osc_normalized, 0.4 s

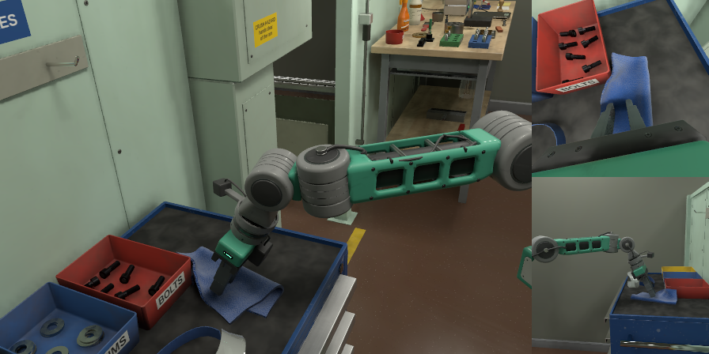R 784 -187 985, 31 -32 -89, -73 -68 -1, 26. Camera 897 493 1564, -26 -84 -48, -95 32 -6

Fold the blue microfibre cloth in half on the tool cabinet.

[-0.132, -0.044, -0.017, -0.002, 0.000, 0.046, 0.53]
